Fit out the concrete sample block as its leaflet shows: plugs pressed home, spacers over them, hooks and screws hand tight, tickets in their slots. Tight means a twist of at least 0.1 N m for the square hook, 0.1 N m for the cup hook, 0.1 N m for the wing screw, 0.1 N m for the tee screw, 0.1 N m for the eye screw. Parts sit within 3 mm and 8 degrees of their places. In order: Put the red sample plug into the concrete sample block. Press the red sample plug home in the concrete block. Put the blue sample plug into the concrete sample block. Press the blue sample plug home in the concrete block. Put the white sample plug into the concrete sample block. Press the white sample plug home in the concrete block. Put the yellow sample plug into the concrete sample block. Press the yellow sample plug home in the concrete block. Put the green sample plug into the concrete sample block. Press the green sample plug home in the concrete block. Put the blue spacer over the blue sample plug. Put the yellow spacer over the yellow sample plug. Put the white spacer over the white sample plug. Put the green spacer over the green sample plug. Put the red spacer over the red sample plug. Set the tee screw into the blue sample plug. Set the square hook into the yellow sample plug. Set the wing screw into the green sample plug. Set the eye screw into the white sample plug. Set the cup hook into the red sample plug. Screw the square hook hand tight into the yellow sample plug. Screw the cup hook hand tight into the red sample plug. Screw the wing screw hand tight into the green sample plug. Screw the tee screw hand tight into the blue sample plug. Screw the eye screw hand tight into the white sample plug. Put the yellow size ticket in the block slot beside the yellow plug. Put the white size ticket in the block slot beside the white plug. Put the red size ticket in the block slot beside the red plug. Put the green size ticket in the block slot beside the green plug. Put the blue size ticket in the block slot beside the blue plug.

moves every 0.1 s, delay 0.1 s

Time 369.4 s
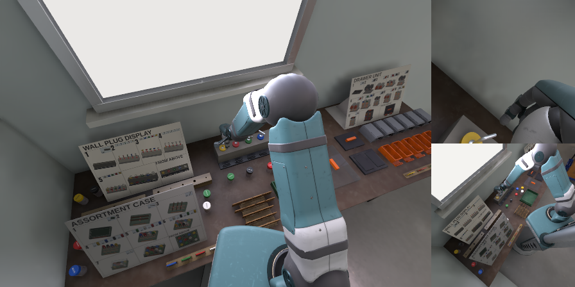C555 R509687387502600501474499597033t515514625i515580625m506543574e530559316

R497502505502489493500t500512499i500488500
R496504506503486491500t500512500i500488500
R496505507504486491500t500510500i500495500
R497509505503490494500t500502500i500495500
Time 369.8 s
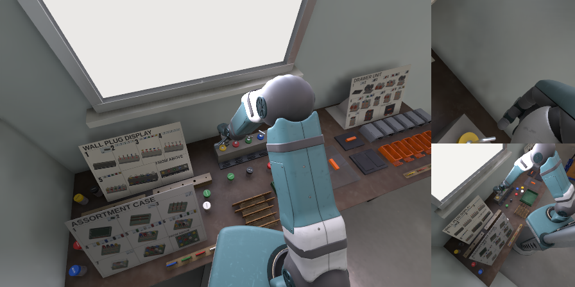C555 R508688390512599506459500591016t515525624i515569626m506543574e528561317

R499512502501496497500t500503500i500496500
R500508501t500502499i500496499
R500503500t500502500i500498500
R500500500501500500500t500503499i500496499
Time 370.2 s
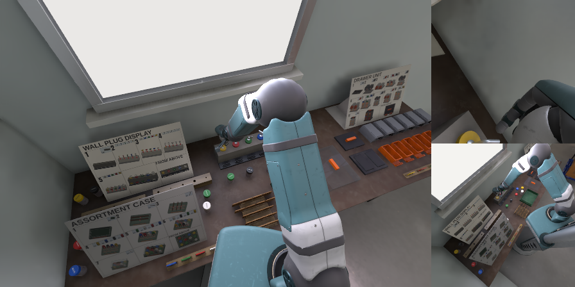C555 R508692391516598508453500588010t516529624i515564625m506543574e528564319

Rt500505499i501494499m500500497
R500500500500500500500t500501500i500499500m500501500
Rt500501501i500498501m500500501
Rt500501501i500498501
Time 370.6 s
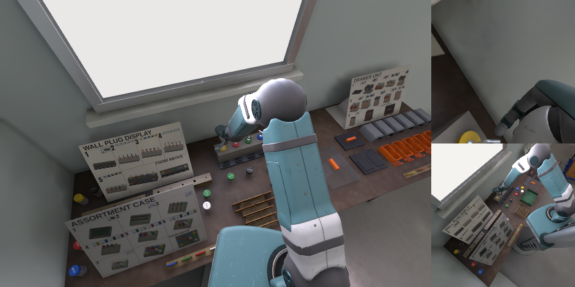C555 R508692391516598509453500588006t516531624i516561625m506544573e528564319

Rt500503500i500496500
Rt499505500i500494500
Ri500495500
Rt500502500i501494500
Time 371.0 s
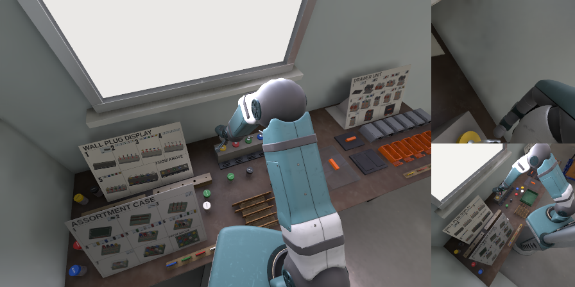C555 R508692391516598509453500588001t515534624i516556626m506543574e528564319

Ri500497499
Rt501502499i501497498m500500498
Rt501506499i501496498
Rm500500497
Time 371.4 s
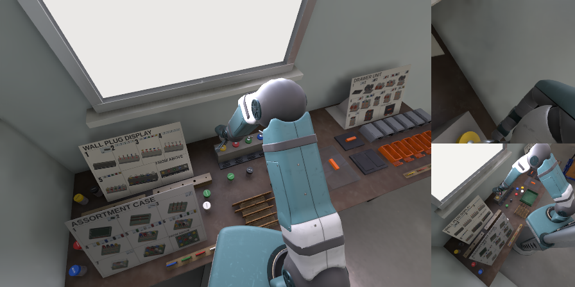C555 R508691391516598509453500588000t515535624i517551626m506543573e528563319

Rt501505499
hold
hold
R502501500498507504500
R503501500496514509500
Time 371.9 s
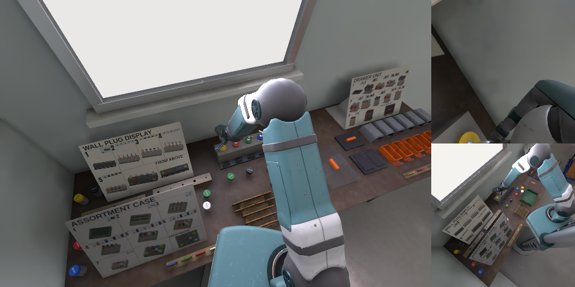C555 R508691391514599507456500590000t515536625i517551625m506543571e528563319

R503502500496516510500
R503502501496516510500
R503503500497516511500
R503503500497516511500
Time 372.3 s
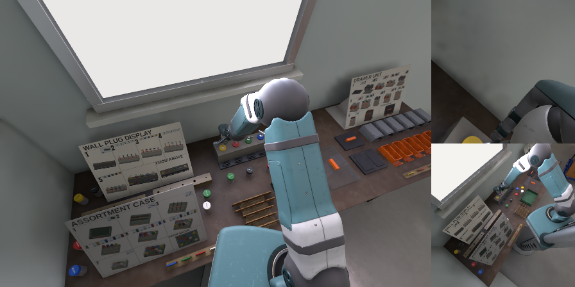C555 R508692391498600500479499598000t513535624i517550625m506543571e529564320

R503503499498516511500
R503504498499516512500
R504504498499517512500
R504504498500515512500
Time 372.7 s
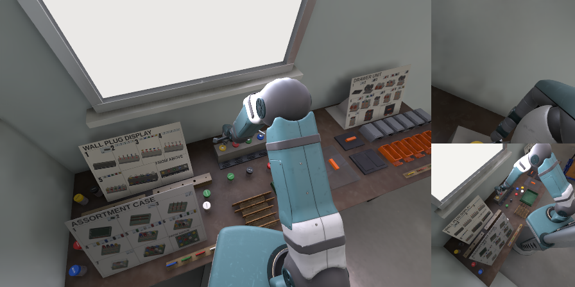C555 R509692391481598501504500600000t512535624i517550625m506543571e530564320

R502504498500509507500
hold
R500504500500501501500
hold
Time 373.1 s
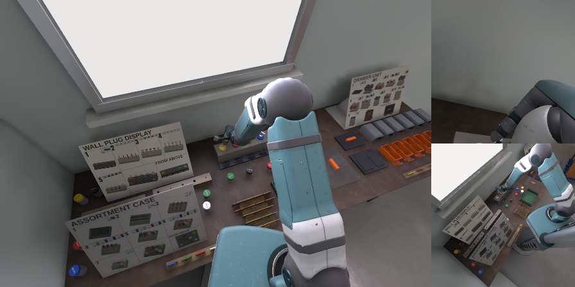C555 R509692391474597503512500599000t511535624i517550625m506543571e531564320

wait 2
Rt504501500i499505501
R500503499t504493500i498516502m500500502
Rt504488500i498515500m500500503
Rt504488500i499517499m500500503
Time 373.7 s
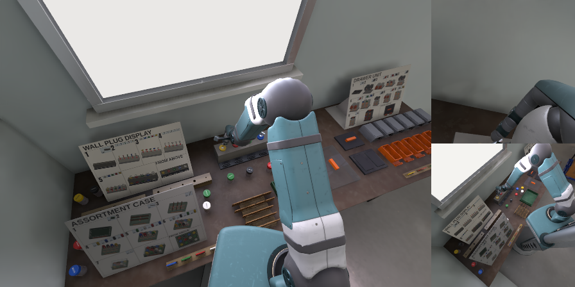C555 R509692391474597503512500599003t512532624i516557627m506543572e531564320

Rt502491500i499514498
Rt500497500i499509499
R500500500i500503500
R500499500t500501500
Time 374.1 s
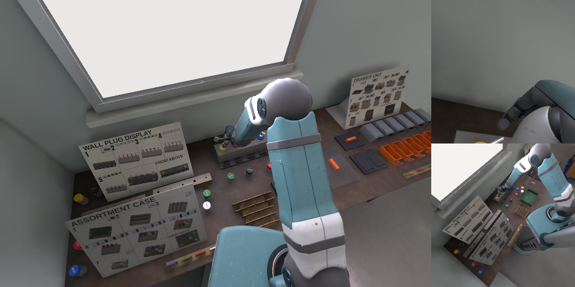C555 R509693391474597503512500599021t515521624i515572625m506543574e531564320

R500494500501498498500i500499500
R500488499502495496500
R498490499505489492500
R497495499508484489500
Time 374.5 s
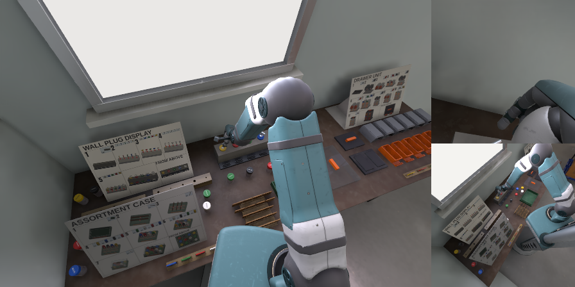C555 R509689390478598504506497600020t515522624i515572625m506543574e531562319

R496498499509483487500
R497501499508484487500
R497509499506488491500
R497518500503494496500
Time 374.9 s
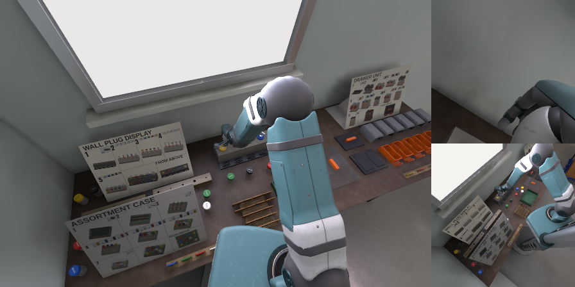C555 R508689390495599513480486597020t515522624i515571625m506543574e529563319

R497521501501498499500
R498518501
R499513501
R500509500
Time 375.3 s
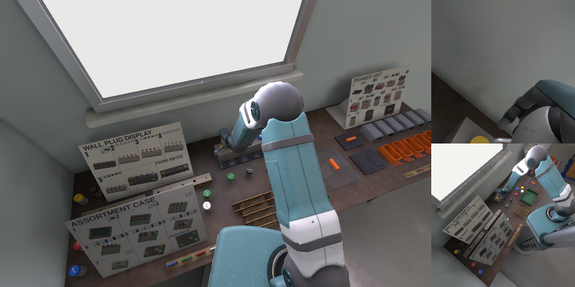C555 R507697391496599515477485596020t515522624i515571625m506543574e528569323

R500508500
hold
hold
R501497500t501491501i500507500
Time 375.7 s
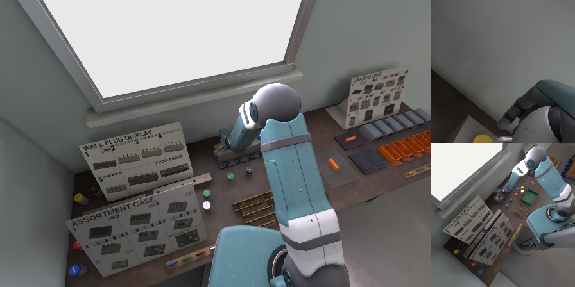C555 R507698391496599514477485596019t514523624i515571625m506543574e528569323

R502487500t501488501i500509500
R503476500501500500500
R506471498499501499500t500497500
R517477502491503498500
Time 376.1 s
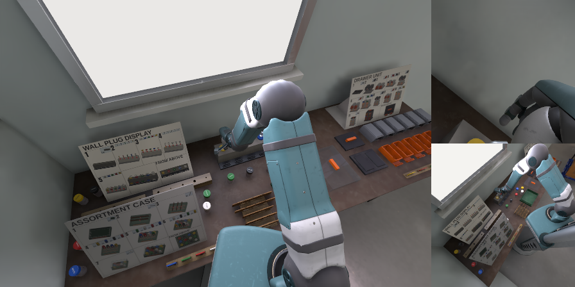C555 R508690391497599514477485596034t515512625i515580625m506543574e530562318

R527486508482506496500
R532491511478506496500
R532493511479506496500
R525495507484505497500
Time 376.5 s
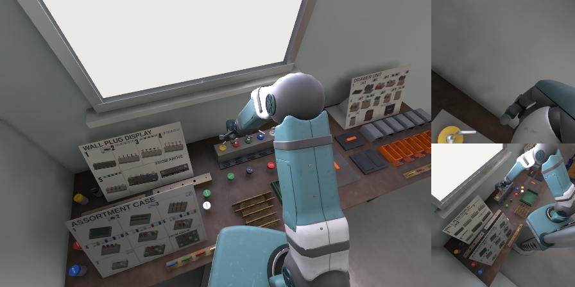C555 R519685392502599489485512598034t515513625i515580625m506543574e536560318

R517496504489503498500
R510498501494502499500
R504500500
hold
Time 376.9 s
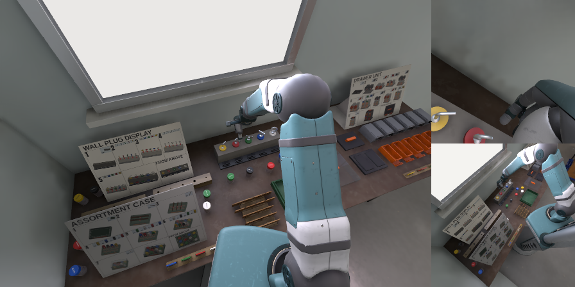C555 R526683393503597474489526596034t515513625i515580625m506543574e538561319

hold
R499505507
R499510512
R499516514
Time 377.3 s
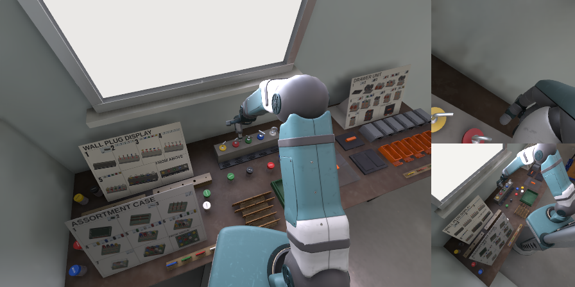C555 R525686396503597474489526596034t515513625i515580625m506543574e538564321

R499519512
R499522506
R498524501
R499523500
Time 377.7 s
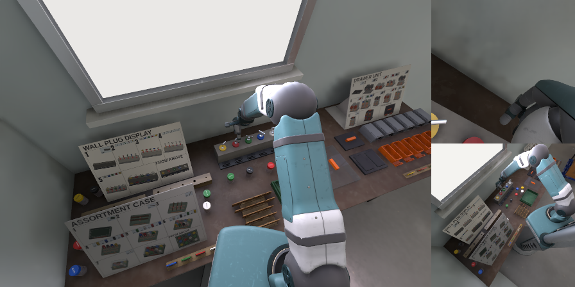C555 R525695399503597474489526596034t515513625i515580625m506543574e537572326

R500520500
R500513500
R500508500
R500505500
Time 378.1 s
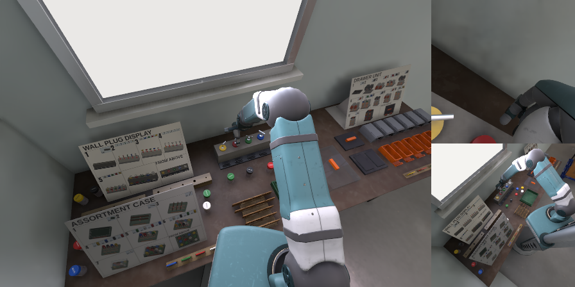C555 R525701399503597474489526596035t515512625i515580625m506543574e537576328

R500504499
R500504499t500503499
hold
hold
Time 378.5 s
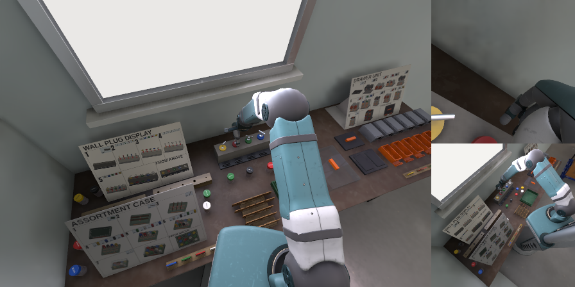C555 R525702400503597474489526596036t514511624i515580625m506543574e537577329

Rt501504500
R500501499
R500495499t501505501
R499488499
R498483499
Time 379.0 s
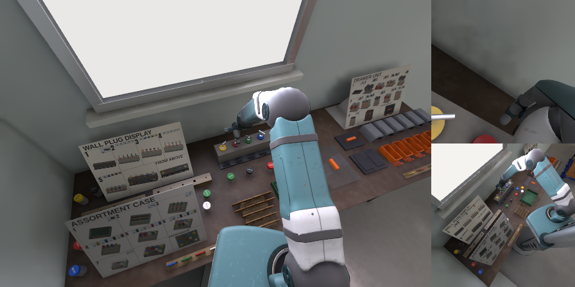C555 R525699399503597474489526596033t515514624i515580625m506543574e537575327

R497481500500499500500
R495488499t500499500
R494496499500499500500t500498500
R492500501500498500500
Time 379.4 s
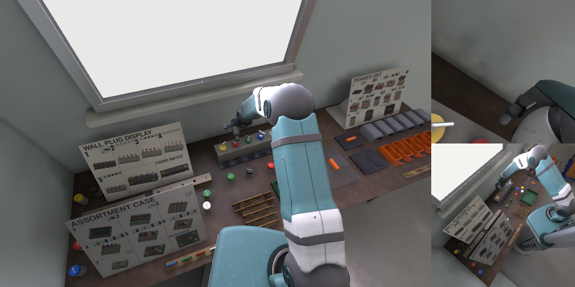C555 R523694399503597475488526596032t515515625i515580625m506543574e536571325

R490500504500498500500
R492500507t500499500
R495500509
R499500511
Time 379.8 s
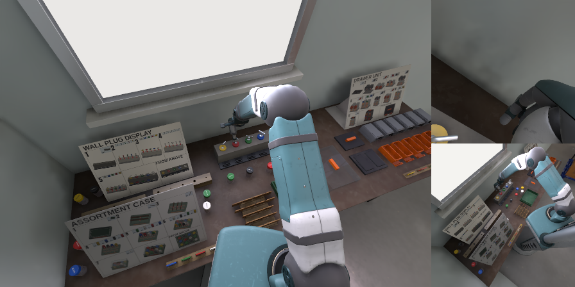C555 R519694401504597475486526596033t515514625i515580625m506543574e534573326

R503500511
R507501509500501500500
R510501506500502500500
R512500502500503500500
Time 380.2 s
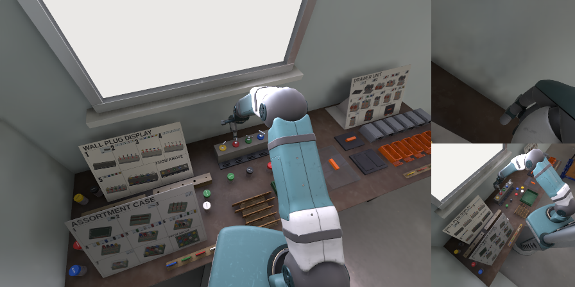C555 R522694405503597474488526596033t515513625i515580625m506543574e536576328

R513500498
R511501495500501500500
R508501492500501500500
R504500489
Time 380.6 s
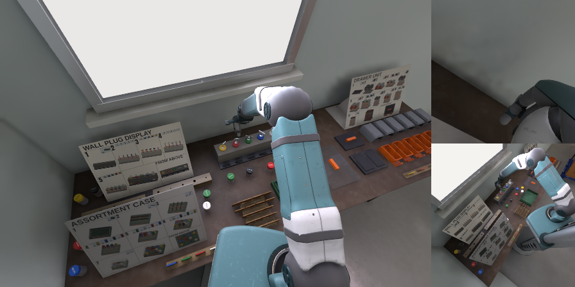C555 R526695403503597474490526596033t515514625i515580625m506543574e538574327

R500499487
R495500488500499500500
R491501492500498500500
R488502496500498500500
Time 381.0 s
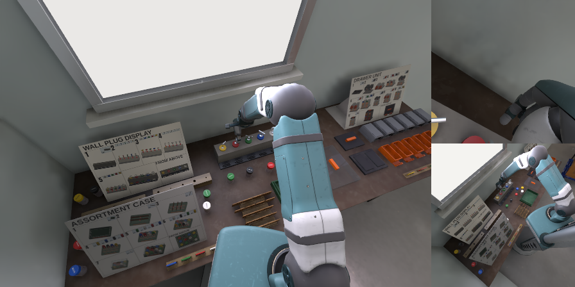C555 R525695399503597474489526596033t515513625i515580625m506543574e537571326

R487501500500498500500
R488500504500498500500
R490500508500498500500
R494500510
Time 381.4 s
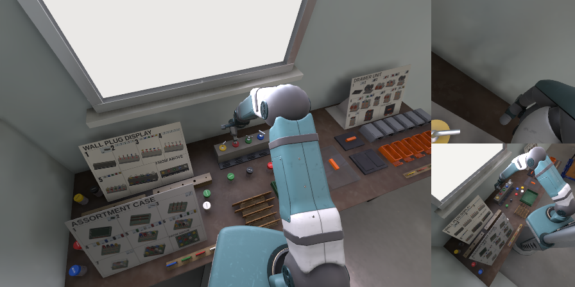C555 R520695400504597475486526596033t515513625i515580625m506543574e534573326

R498500512500500500500
R502501511500501500500
R506501510500502500500
R510500506500502500500
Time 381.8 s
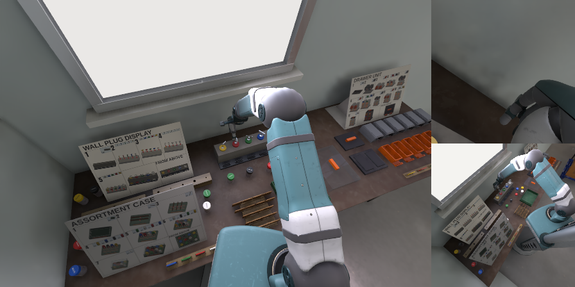C555 R520695405503597474487526596033t515513625i515580625m506543574e535576328

R513500503500502500500
R513500498500502500500
R511500494500502500500
R508500491
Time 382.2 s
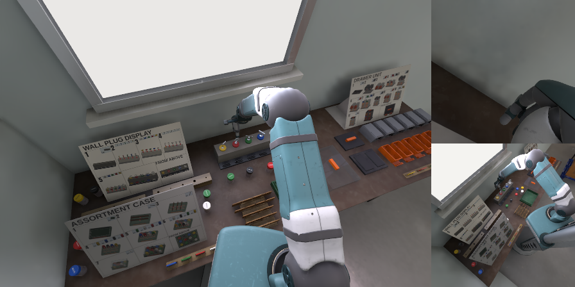C555 R525695404503597474490526596033t515513625i515580625m506543574e537576328

R505500489
R501500488
R496501489500499500500
R492500492500498500500
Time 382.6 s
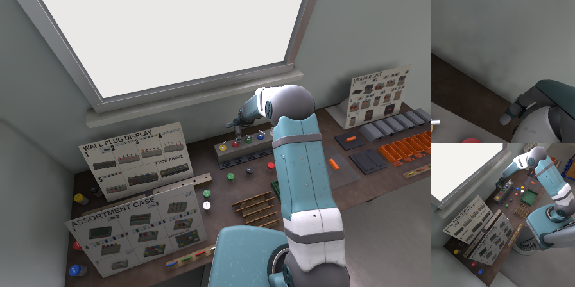C555 R525696400503597474490526596033t515513625i515580625m506543574e537573327

R490500495500498500500
R489500499500498500500
R489500503500498500500
R491500507500498500500
